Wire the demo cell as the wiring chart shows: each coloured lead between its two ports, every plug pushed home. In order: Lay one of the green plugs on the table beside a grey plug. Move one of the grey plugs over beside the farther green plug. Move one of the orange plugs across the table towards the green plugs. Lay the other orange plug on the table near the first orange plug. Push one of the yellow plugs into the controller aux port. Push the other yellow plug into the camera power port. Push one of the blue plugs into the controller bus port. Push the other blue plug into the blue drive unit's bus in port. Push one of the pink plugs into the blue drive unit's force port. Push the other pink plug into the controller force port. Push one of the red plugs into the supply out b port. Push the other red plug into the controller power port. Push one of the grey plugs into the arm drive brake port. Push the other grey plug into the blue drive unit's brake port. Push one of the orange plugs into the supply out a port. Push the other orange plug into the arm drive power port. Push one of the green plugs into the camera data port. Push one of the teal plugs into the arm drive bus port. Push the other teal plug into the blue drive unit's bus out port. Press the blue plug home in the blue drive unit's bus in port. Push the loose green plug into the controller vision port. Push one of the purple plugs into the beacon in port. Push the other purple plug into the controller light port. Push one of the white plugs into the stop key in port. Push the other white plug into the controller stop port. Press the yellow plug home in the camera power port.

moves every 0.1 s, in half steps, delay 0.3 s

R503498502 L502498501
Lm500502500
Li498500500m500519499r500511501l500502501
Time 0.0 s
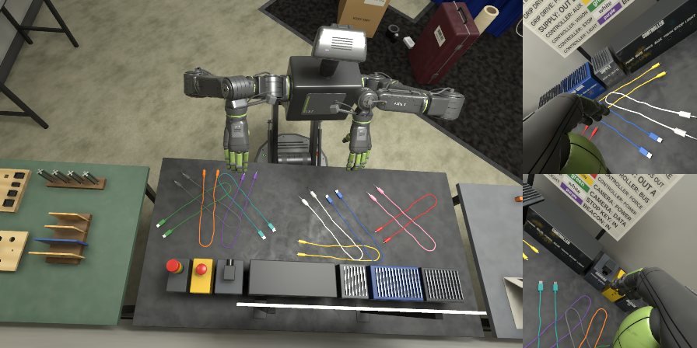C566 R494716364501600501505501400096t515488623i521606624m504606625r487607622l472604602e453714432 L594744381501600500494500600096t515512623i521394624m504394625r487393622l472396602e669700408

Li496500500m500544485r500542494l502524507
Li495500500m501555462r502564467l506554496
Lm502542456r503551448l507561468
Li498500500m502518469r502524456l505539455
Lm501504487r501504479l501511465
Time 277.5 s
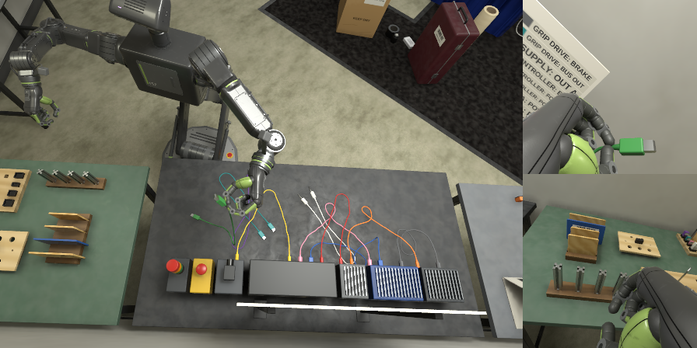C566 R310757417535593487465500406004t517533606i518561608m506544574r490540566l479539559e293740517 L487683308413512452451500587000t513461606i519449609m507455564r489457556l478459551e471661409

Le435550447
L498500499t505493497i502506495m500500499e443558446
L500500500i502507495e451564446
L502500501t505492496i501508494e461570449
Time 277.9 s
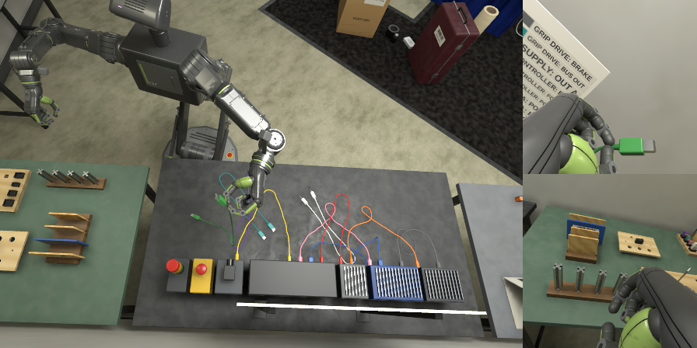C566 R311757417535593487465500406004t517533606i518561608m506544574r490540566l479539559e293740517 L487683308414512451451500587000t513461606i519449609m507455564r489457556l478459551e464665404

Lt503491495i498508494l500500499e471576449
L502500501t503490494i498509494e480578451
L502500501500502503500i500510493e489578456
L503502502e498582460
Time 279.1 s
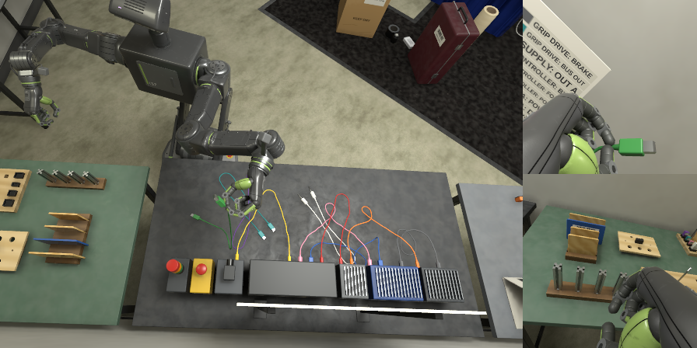C566 R310757417535593487465500406004t517533606i518561608m506544574r490540566l479539559e293740517 L487683308414513451451500587000t513461606i519449608m507455563r489457556l478459551e455714377

L505500504e566566500
Le569560506
Le549536505
hold
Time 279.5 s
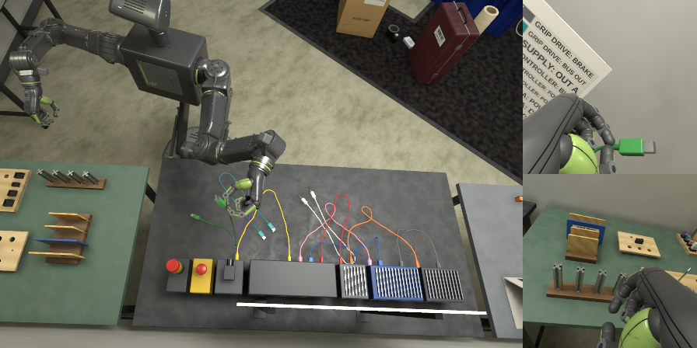C566 R310757417535593487465500406004t517533606i518561608m506544574r490540566l479539559e293740517 L487683308414513451451499587000t513461606i519449608m507455563r489457556l478459551e466730374

Lt505492496i501508495
Lt505495497i501505496r500499499
L502498501t504495498
Lr501500500l501500501
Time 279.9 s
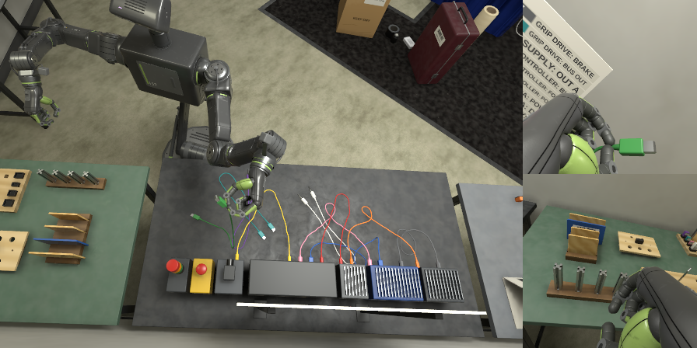C566 R311757417535593487465500406004t517533606i518561608m506544574r490540566l479539559e293740517 L487683308414512451451500587000t513461606i520449608m507455563r489457556l478459551e476738375

Lm500500501r500500501
hold
hold
hold
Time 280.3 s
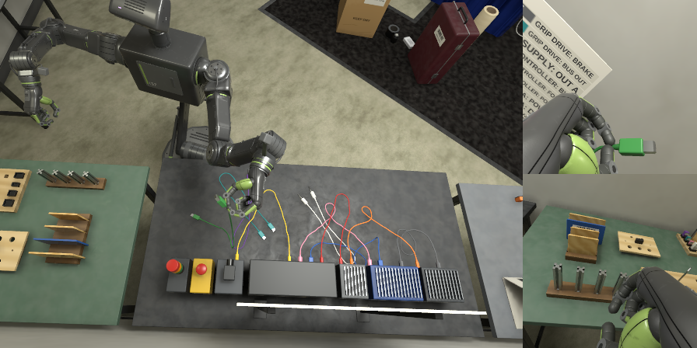C566 R310757417535593487465500406004t517533606i518561608m506544574r490540566l479539559e293740517 L487683308413512451451500587000t513461606i520449608m507455563r490457556l478459551e476738375

hold
L484498521504498495500
L465498539506496489500
L448498553508494483500
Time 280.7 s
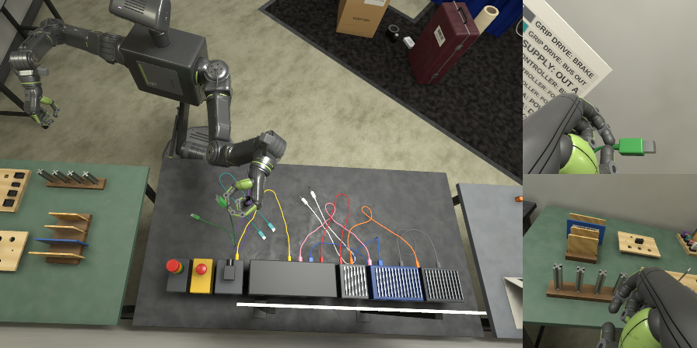C566 R311757417535593487465500406004t517533606i518561608m506544574r490540566l479539559e293740517 L487683308414512451451500587000t513461606i520449608m507455564r490457557l478459551e476738375

L438500563510494480500t505494497i501506496
L431500573514492478500t505493496i501507495m500500499r500500499
L428498576516490477500t505492496i501508495e497498500
L440494567514492478500t505491495i501509494e575502505
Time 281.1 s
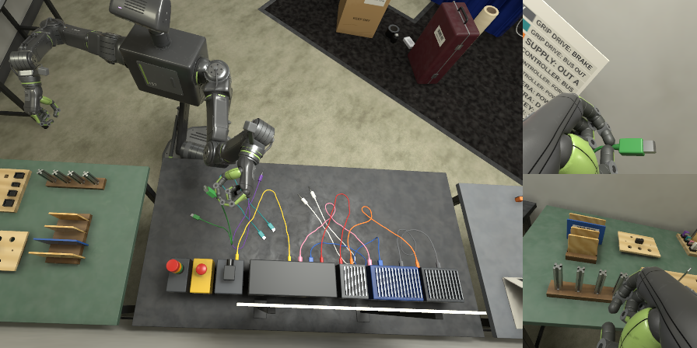C566 R311757417535593487465500406004t517533606i518561608m506544574r490540566l479539559e293740517 L479683316417522449448500585000t513461606i520449608m507455564r490457557l478459551e473740375

L451498556512494481500t505490495l500500499e633494515
L460504548512496484500i501510493e635478522
L455504551513496487500e614448526
L442506561515496484500e605418531
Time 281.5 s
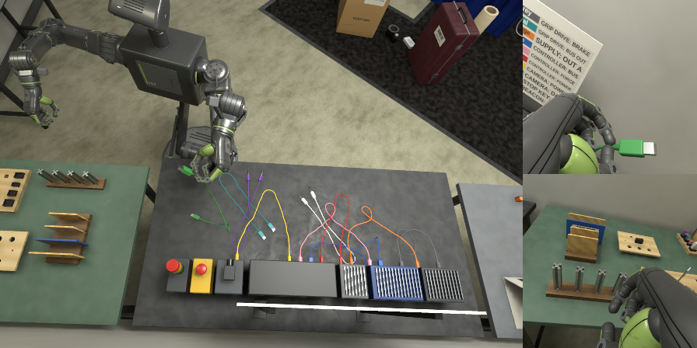C566 R310758417535593487465500406004t517533606i518561608m506544574r490540566l479539559e293740517 L464684331426540446441501581000t514461606i520449608m507455563r490457556l478459551e476741376

L434510568518496481500e587392538
L433522570519496479500e562386538
L432536571519496479500e537388537
L434550568519500479500e509404527
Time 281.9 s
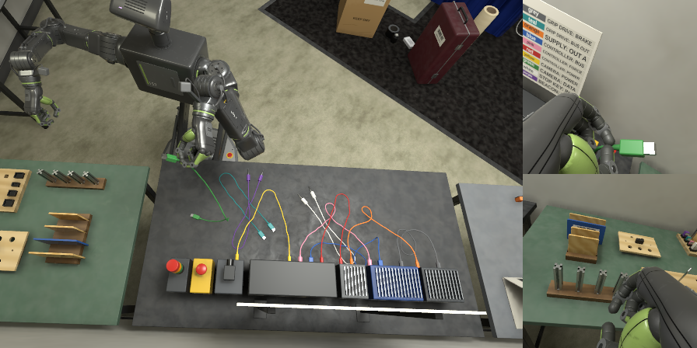C566 R311757417535593487465500406004t517533606i518561608m506544574r490540566l479539559e293740517 L452686342434554447438501578000t513461606i519450608m507455563r490457556l478459551e502730381

L436562562519502479500e491422518
L440574555518504481500e485436513
L448584548516506482500e485448513
L456594540515510484500e489456514
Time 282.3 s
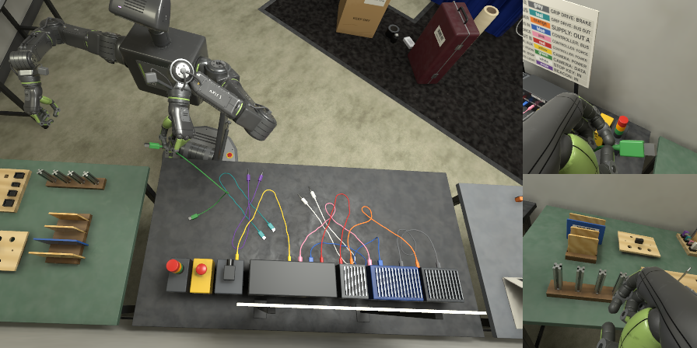C566 R310757417535593487465500406004t517533606i518561608m506544574r490540566l479539559e293740517 L437696357445570454436501577000t513461606i519450608m507455563r490457556l478459551e509707388

L463600532512512484500e489460514
L472604524510512487500e483480502
L479608517510510487500e478510483
L485612509509508489500e474530472
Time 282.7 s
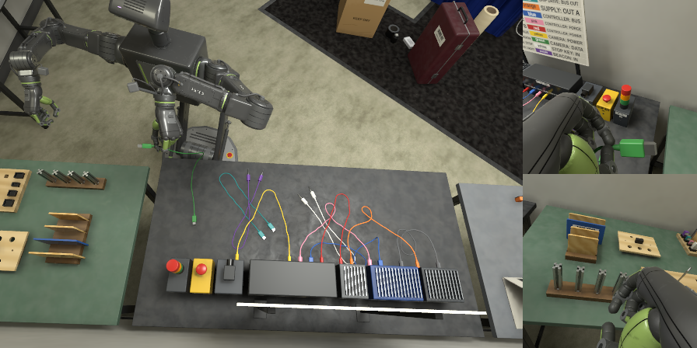C566 R310757417535593487465500406004t517533606i518561608m506544574r490540566l479539559e293740517 L426716366453581465440501580000t513461606i519450608m507455563r490457556l478459551e506696391

L494612501509504489500t505491495i502508494e475540470
L506610492507496491500t505494497i501506496e479546471
L521608483507490491500t505493497e486550476
L535602471506482492500t505495498i501505497e496554482
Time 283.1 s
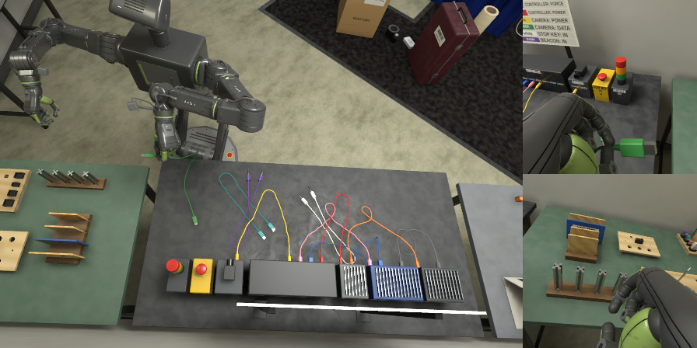C566 R310757417535593487465500406004t517533606i518561608m506544574r490540566l479539559e293740517 L422741370459587473446500584000t513461606i519450608m507455563r490457556l478459551e501696388

L547594463505474494500t505494497i501506496e507550488
L557582456504468495500t505493496e515546494
L565570449502466497500t505494497e524538501
L572560447501464498500t505493497e531540506
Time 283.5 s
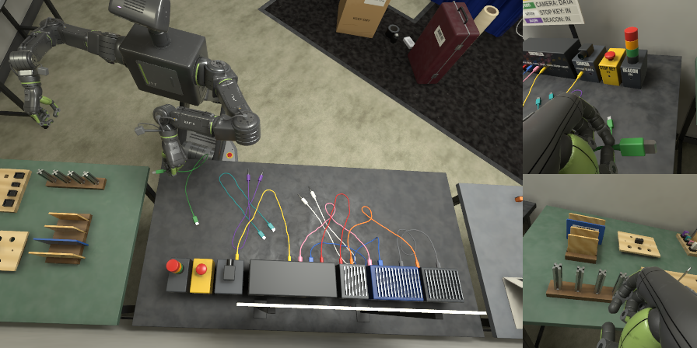C566 R310757417535593487465500406004t517533606i518561608m506544574r490540566l479539559e293740517 L427764365467591474438500578000t513461606i519450608m507455563r490457556l478459551e499707383

L576552445500460500500e529544508
L575548442500458500500e522536507
L575548439501460498500
L572548440501460498500t505495498i501505497
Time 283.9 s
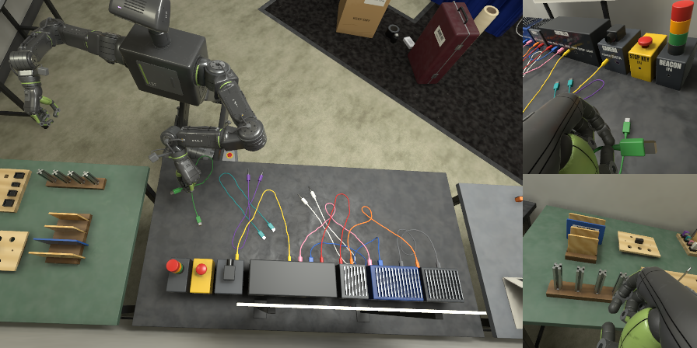C566 R310757417535593487465500406004t517533606i518561608m506544574r490540566l479539559e293740517 L441779354477592469420500559000t513461606i519450608m507455563r490457556l478459551e503716383

L571546438500460500500t505494497i501505496
L568548436500460500500t505493497i501506496e495522496
L562550434500460500500t505492496i502507495e485520491
L547550433500462500500t505491495i502508494
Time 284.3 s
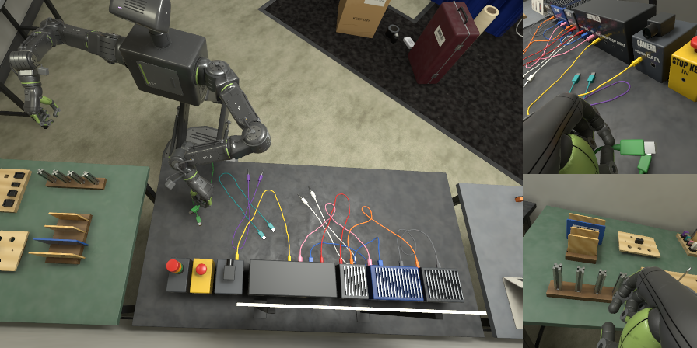C566 R310757417535593487465500406004t517533606i518561608m506544574r490540566l479539559e293740517 L457790341488593465405500532000t513461606i519450608m507455563r490457556l478459551e508723384

L536552434500464500500t505490495i502509494
L520550445497472500500
L509550459497482500500
L503542477499492502500t506489494
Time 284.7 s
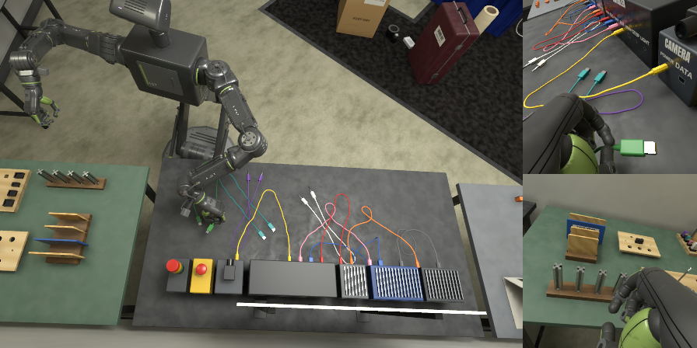C566 R311757417535593487465500406004t517533606i518561608m506544574r490540566l479539559e293741517 L470802326499593463400500503000t513461606i519450608m507455563r490457556l478459551e504729382

L502532494i502509493
L502516501t505491495i501508494
L500504503t505494497i501505496
Lt504495498i500504497
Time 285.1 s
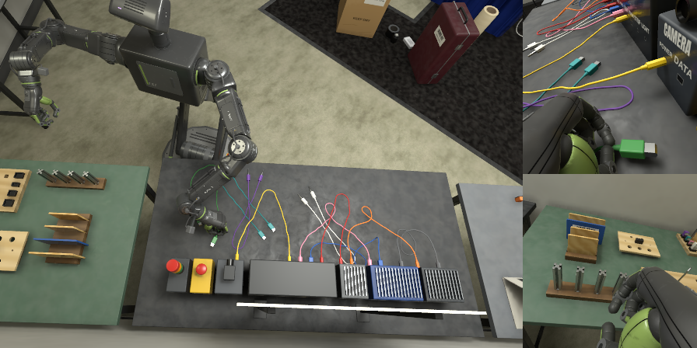C566 R310757417535593487465500406004t517533606i518561608m506544574r490540566l479539559e293741517 L472812318503593463400500492000t513461606i519450608m507455563r490457556l478459551e496736379

L500498503500500500500l501500501
Lm500500501
L502498501i501505497r500500501
hold
